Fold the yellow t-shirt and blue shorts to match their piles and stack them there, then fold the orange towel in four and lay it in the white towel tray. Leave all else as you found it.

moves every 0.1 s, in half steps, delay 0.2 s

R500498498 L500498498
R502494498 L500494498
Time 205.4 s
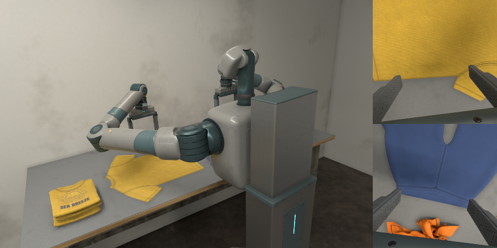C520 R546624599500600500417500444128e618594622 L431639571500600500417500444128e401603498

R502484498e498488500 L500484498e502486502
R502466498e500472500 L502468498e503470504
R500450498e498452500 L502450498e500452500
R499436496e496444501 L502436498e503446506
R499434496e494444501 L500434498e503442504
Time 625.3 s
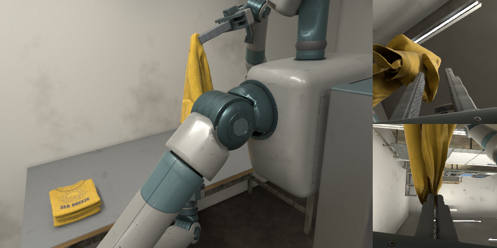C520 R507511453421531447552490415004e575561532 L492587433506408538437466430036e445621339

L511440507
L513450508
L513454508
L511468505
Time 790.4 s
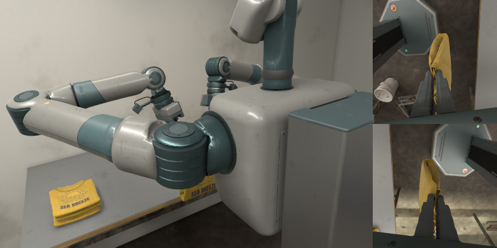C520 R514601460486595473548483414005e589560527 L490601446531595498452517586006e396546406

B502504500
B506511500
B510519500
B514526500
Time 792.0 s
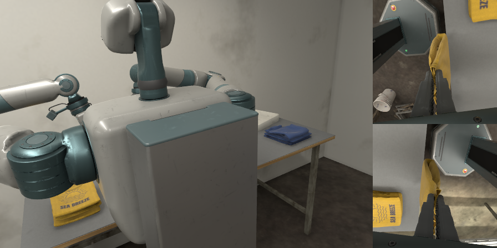C520 R439601459486595473548483414005e514560525 L415601445531595498451517586006e322546405

B530555501
B527551501
B525546500
B522541500
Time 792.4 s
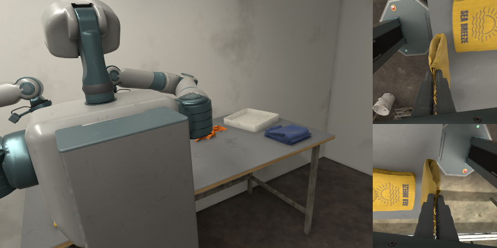C520 R411601458486595473548482414005e486560525 L387601444531595498451518586006e294546404

B519535500
B516528500
B512522500
B508515500
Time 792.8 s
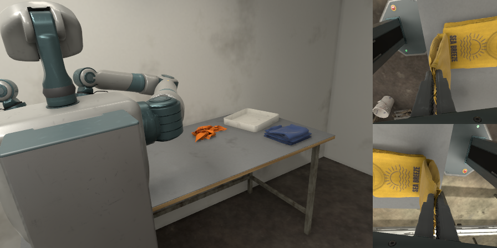C520 R393601458486595473548483414005e468560524 L369601444531595498451517586006e276545404

B504507500
hold
hold
hold
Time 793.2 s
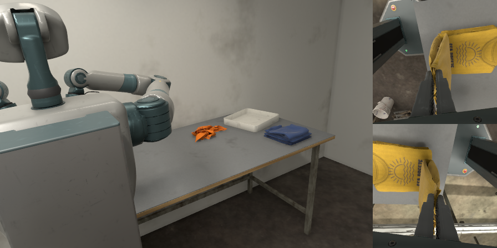C520 R388601458486595473548483414005e464560524 L364601444531595498451517586006e271545404

hold
hold
hold
hold
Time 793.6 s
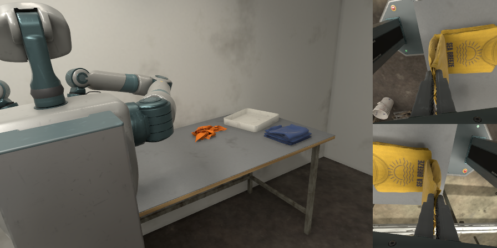C520 R389601458486595473548483414005e464560524 L365601444531595498451517586006e271546404

hold
hold
hold
hold
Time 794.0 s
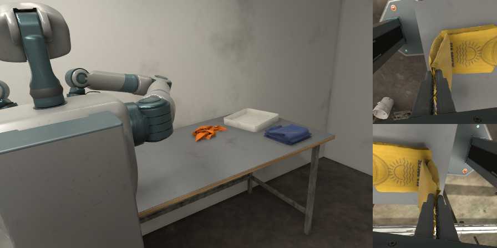C520 R389601458486595473548483414005e464560524 L365601444531595498451517586006e271546403

hold
hold
R504506499 L504506499
R506512501498500498500 L506512503498500498500
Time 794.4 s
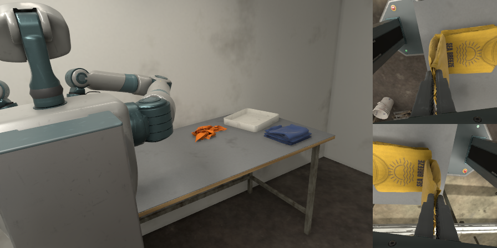C520 R389601458486595473548483414005e464560524 L365601444531595498451517586006e271546404

R510520503 L511520505
R511522505496500499500 L513522504496500499500
R511524505496500499500 L513524504496500499500
R511526505496500499500 L513524504496500499500
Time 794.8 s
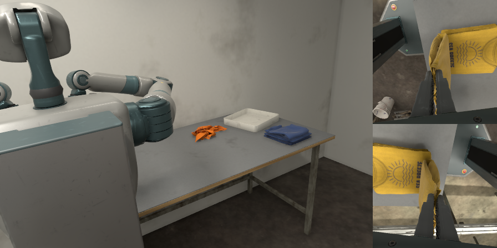C520 R390603459487595472548481414005e465562524 L366604445532595497451519585006e272548405

R511526505496500499500 L511524507496500499500
R509524505495500497500 L509524505495500497500
R505520505493500495500 L505522507494500497500
R501518508491500495500 L501520510491500495500
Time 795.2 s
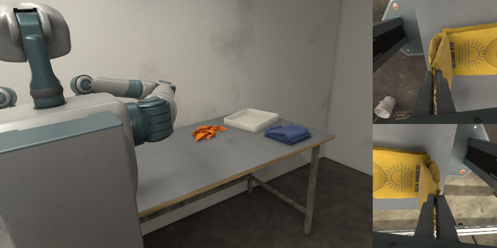C520 R391608460488594469548479415005e468567524 L368608446533594494452522585006e273551408

R494516515489500495500 L494516515491500495500
R489514522489500493500 L489514522489500493500
R482512531487500494500 L482512531489500493500
R479510537487500494500 L479512537489500493500
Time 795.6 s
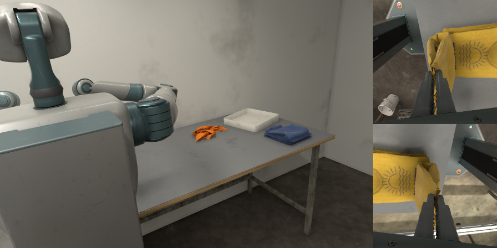C520 R391611462491593464547472417005e470570524 L367611449535593489453528584006e273555409

R475512542487500494500 L475512542487500494500
R474514546489500493500 L474512544487500494500
R474514544489500493500 L476514544487500494500
R477516541489502491500 L477518539487500494500e511520519
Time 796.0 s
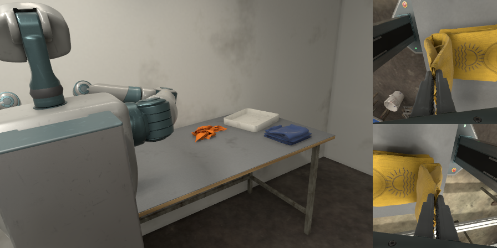C520 R386613469495590457546464419005e468574524 L363613456539590482454536581006e274559411

R479520539487502492500 L479520539489500493500e513522520
R481522537487500494500 L479522537489500493500e513522520
R481526535487500494500 L481524537489498493500e515526522
R481528535489500493500 L479526537487498494500e518526526
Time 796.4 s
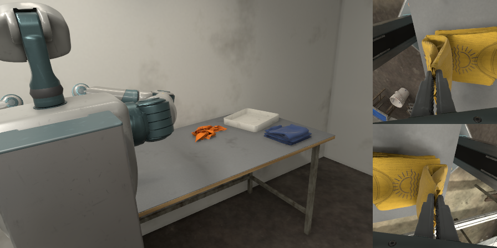C520 R382617476498586450544455422005e465577523 L359617463543587476456544578006e276562414

R481528535489500493500 L481528535487500494500e520528528
R483530535489500493500 L480530533487500494500e520526528
R482530533489500493500 L482530533489500493500
R484530530489500493500 L482532533489500493500
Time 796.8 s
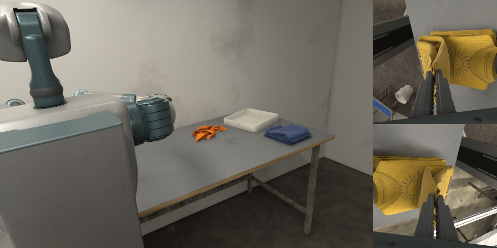C520 R379622483502583444542448426005e462580522 L355622469547583469458552575006e278567418

R484532530489500493500 L484532530489500493500
R484534528491500493500 L484534528489500495500
R485536526491500495500 L485534526491500495500
R485536524491502495500 L487536524491500495500
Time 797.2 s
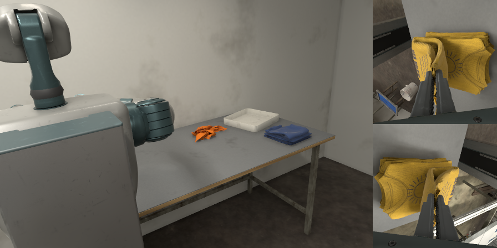C520 R376627488505578438540442430005e457584521 L352627474550579464460558571006e282571422

R487536522491500495500 L489536522491500495500
R489536520491500495500 L489536522492500497500
R488536518493500495500 L489536520494500497500
R490534517494500497500e468510490 L490536517494500497500
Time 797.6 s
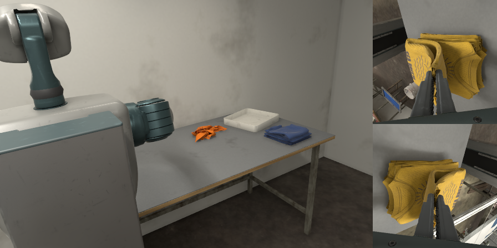C520 R373634492507575434538437433005e452587519 L350634479552575459462563568006e286576426

R490532516495500497500 L492534515494500497500
R492532513495500497500 L494532513494500497500
R494532513495500497500 L493532511
R495532511 L493530509496500499500
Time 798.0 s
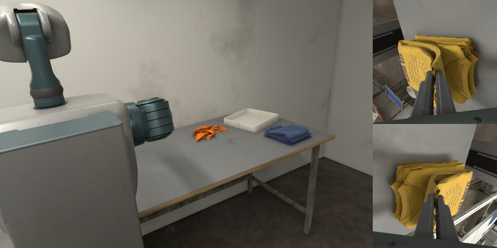C520 R371640495509572431537433435005e447589518 L348640482554572456463567565006e290580429

R495530509496500499500 L493530509496500499500
R497528506 L495528507
R497524506498500498500 L497526506498500498500e523514519
R497522505497500496500 L497522506498500498500e523510519
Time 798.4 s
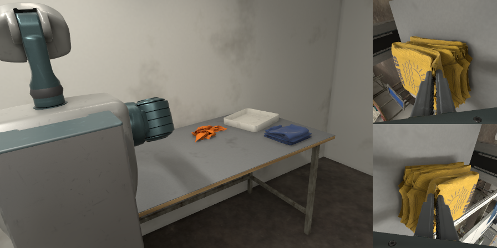C520 R370645497510570429536431437005e444592516 L347645484555570455464569563006e293583432

R497520505 L499520504498500498500
R498518502498500498500 L498518502
L500512500498500500500
hold
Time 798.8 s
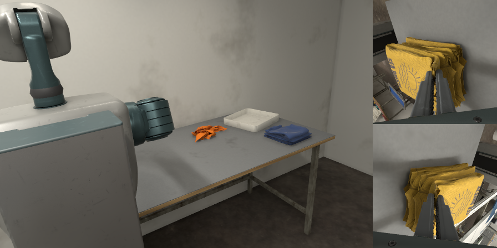C520 R370649499511569428535430438005e441593515 L346649485556569454465570562006e295585433

R502500498
hold
hold
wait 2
R503496495500500500515 L503496495500500500514
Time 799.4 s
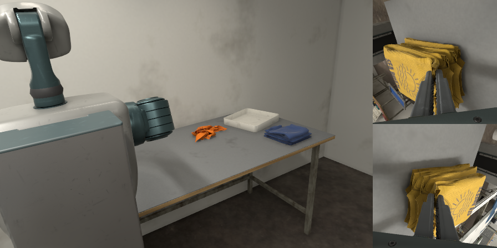C520 R370649499511569428535430438005e441594515 L346650485555569453465570562006e296585434

R503492494500500500521 L505492493500500500520
R505488493 L505490491
R503488494500500500506 L505488491500500500506
R502486500 L500486498
R499488506500500500503 L495486505500500500503
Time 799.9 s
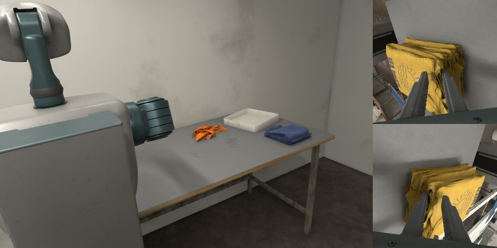C520 R370649498511569428535430438032e442593515 L346649484556569453465571562031e295585433

R496488517 L490488514502500500500
R495488521502500502500 L486490518504500501500
R491486525505500503500 L485488520
R492482527506500503504 L481484521506500503504
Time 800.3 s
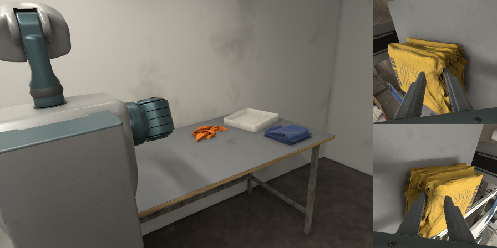C520 R370647500511568428535429438035e440592515 L345647486556569453465570562035e296584434

R492476529511500505500 L481476523509500505500
R492470529513500506500 L481470523513500508500
R493458525517500510500 L484458518517500510500
R495446519520500511503 L488444514520500511503e476452489
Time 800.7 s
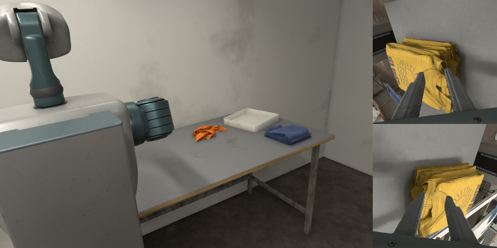C520 R368644505510572431537433436039e439588516 L342644490554572456464567565039e296581435

R500432512524500513500e539452523 L489430506524500513500e464440473
R507422505528500516500e550448525 L492420497528500514500
R510416501531500518500e560446524 L493416491533500518500
R512416496533500520500e566446521 L496416488535500517500
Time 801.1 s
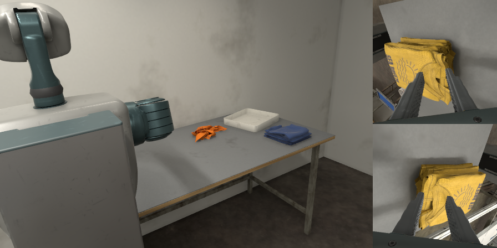C520 R367635508504580440541444428042e446581519 L339635492549580465459556572042e290572431

R515424494535500519500 L498424484535500519500
R517436492535500519500 L500436482535500519500
R515450492531500518500 L500450482533500518500
R511462492527500517500 L500462486528500514500
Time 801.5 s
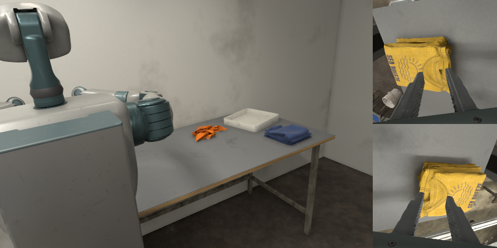C520 R369622508495590457546464419042e457572523 L338622491539590482454536581042e281561421

R507476495 L501476490
R505488495509500505500 L501488496508500503500
R502496498502500502500
hold
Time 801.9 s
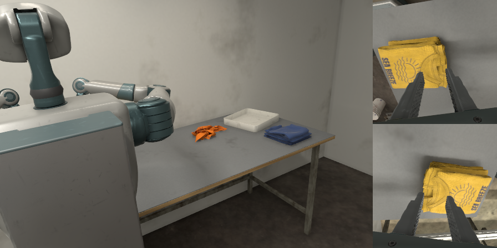C520 R371616507487595471548480415042e463569524 L338616489532595496452519585042e277557416

hold
hold
hold
hold
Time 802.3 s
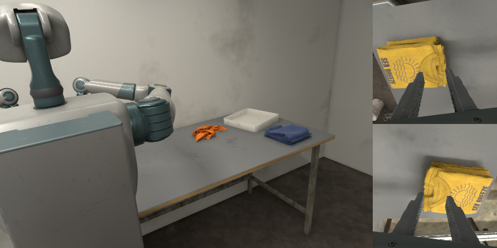C520 R371616507486595471548481415042e463569524 L338616489532595497452519585042e277557416

B500497500
B501492500
B501487500
B501481500
L504498499500500502500 B501475500
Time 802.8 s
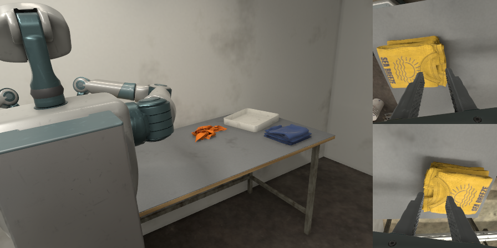C520 R372616508487595471548481415042e466569526 L340616490532595497452519585042e280557418

B502470500
B502465500
B503460500
L504498499 B503456500
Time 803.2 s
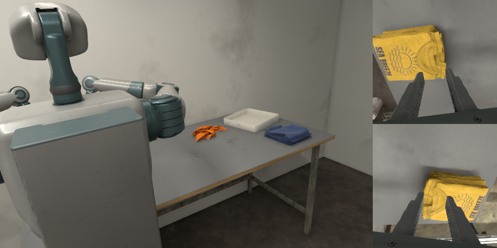C520 R382616515487595471548481415042e477569533 L350616496531595497452519585042e290557424

B503452500
B503448500
B504444500
B504440499
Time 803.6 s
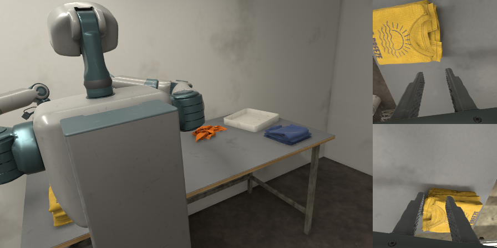C520 R399616526487595471548481415042e494569544 L366616507531595497452519585042e308557436

B504437499
B504434500
B504432500
B505430500
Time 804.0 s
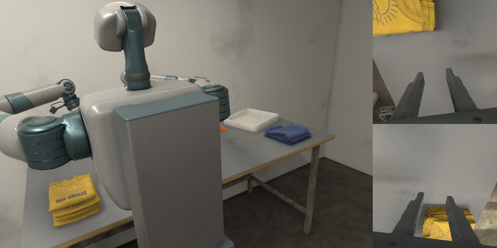C520 R421616541487595471548481415042e517569559 L389616522531595497452519586042e331557451

B505429500
B504428500
B504427499
B505427499
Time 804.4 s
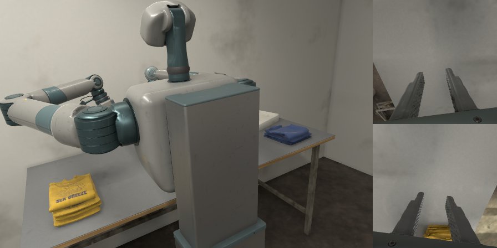C520 R447616558487595471548481415042e544569577 L415616539531595497452519586042e357557469

B505427500
B505427500
B505429500
B504431500
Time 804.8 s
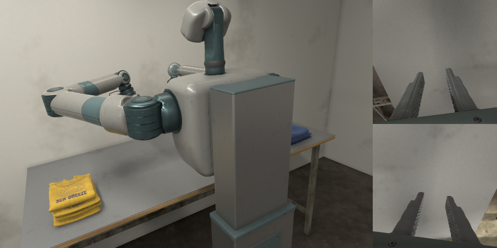C520 R475616576486595471548481415042e571569594 L442616557531595497452519586042e384557487

B504432500
B504434500
B504437499
B504440499
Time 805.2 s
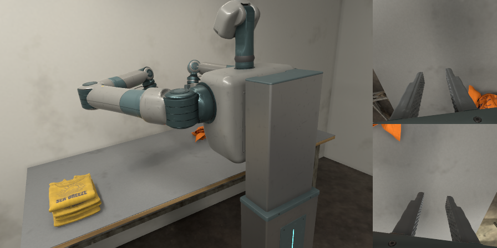C520 R500616593486595471548481415042e596569611 L468616574531595497452519586042e410557503

B504444500
B503448500
B503452500
B503456500
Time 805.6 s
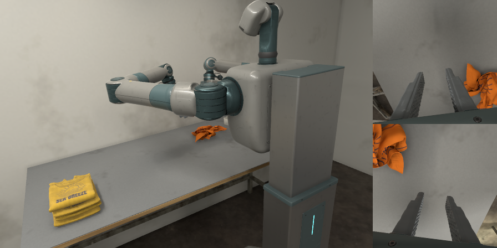C520 R523616607486595471548481414042e617569625 L490616589531595497452519586042e431557517

B503460500
B502465500
B502471500
B501476500
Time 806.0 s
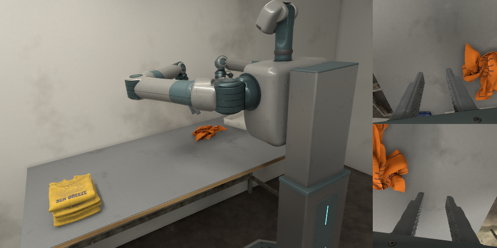C520 R538616617486595471548481414042e632569635 L506616599531595497452519586042e446557527

B501481500
B501487500
B501492500
hold
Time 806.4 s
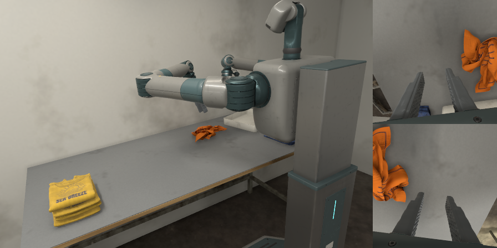C520 R547616623486595471548481414042e639569639 L514616604531595497452519586042e453557532

hold
hold
hold
hold
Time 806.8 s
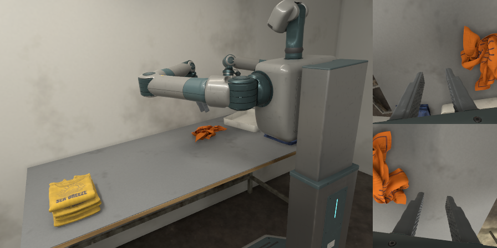C520 R548616623486595471548481414042e640569640 L515616605531595497452519586042e454557532

hold
R503502504500506498500 L498500500500500502500
R501504510502514498500 L496504503
R500506518503520495500 L493506505501500504500
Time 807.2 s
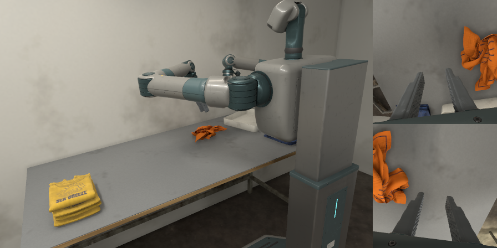C520 R548616623486595471548481414042e640569640 L515616605531595497452519586042e454557532

R501508522503524495500 L493508505501500506500
R501508524503526494500 L491508507501500508500
R502510526503530494500 L489510508501500508500
R500510530503532494500 L489510510501500508500
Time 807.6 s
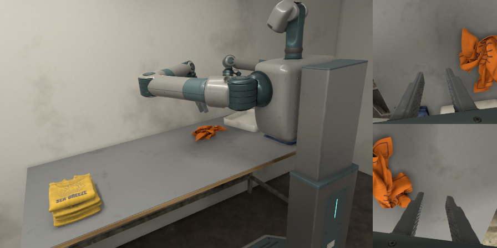C520 R547617627486596474538481409042e641569640 L514618606529596497452517586042e454557533

R500512532503534494500 L487512510501500508500
R501512534505536491500 L487514510501502508500
R503514534505538491500 L487514510501502508500
R501514536505540491500 L486514512501500510500
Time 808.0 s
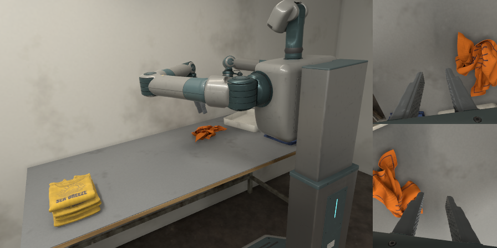C520 R547619632485596478519481404042e641569640 L512620608525597497451515586042e455557535

R501516538505540491500 L484514512501500510500
R501516538505542491500 L484514512501500510500
R503516540505542489500 L484516512501500510500
R503516540505544489500e488492500 L484516512503500510500
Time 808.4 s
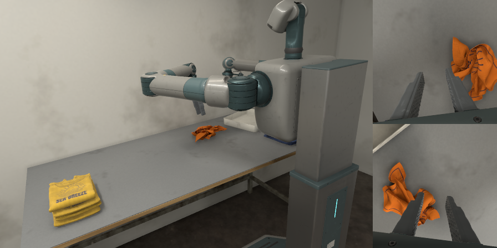C520 R547622638486598484496483402042e641569640 L509622610520598498451512586042e456557536

R503514540505544489500 L484516512504502512500
R503514540507542491500 L484514512502502512500
R503514538507542491500 L486514512501500510500
R503514538505540491500 L484514514501500510500
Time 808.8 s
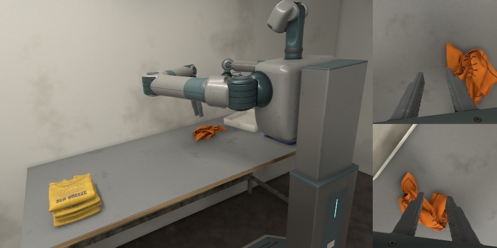C520 R548625646489599489470486406042e639567640 L506626612514599499451508587042e458557538

R503514536505540491500 L484514512501500510500
R503514534505538491500 L486512512501500510500
R505514534505536491500 L487512510501500508500
R504512532505534491500 L487510510501500508500
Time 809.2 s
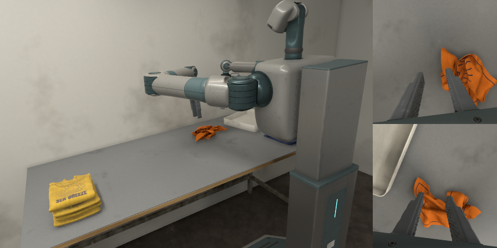C520 R548628652492600494448491415042e637567639 L503628615508600499450505587042e459558540

R504512530505532491500 L487510510503500508500
R502510526503530494500 L489510508503500508500
R503510524503528494500 L491508505501500506500
R503508520503524495500 L491508505501502506500
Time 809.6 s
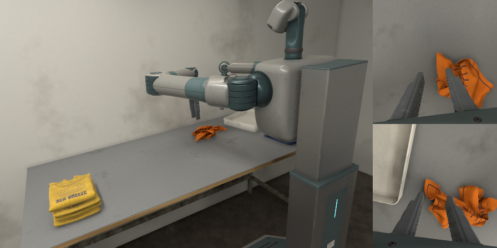C520 R549631658497600498432496427042e633568639 L501630617504600500450502587042e460558541

R502506518503520495500 L493506505501502506500e510494511
R501504510502514498500e486498498 Le507496509
R503500504502508498500
R502498500
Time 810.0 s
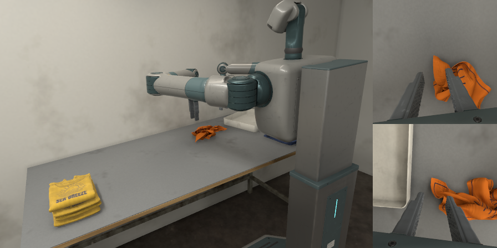C520 R549632662499600499422499437042e631568639 L499632618500600500451500587042e461557542

hold
hold
hold
R502506498500506500500
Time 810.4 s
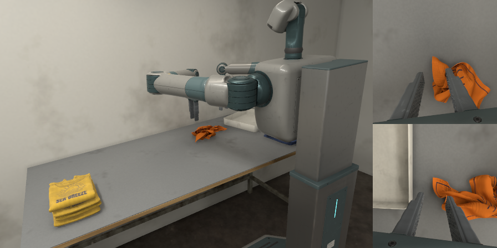C520 R549632662500600500421500439042e631567639 L499632618500600500451500587042e461557542

R503516495500512502500
R505526493500518502500
R507532493500522502500
R507538493500526502500
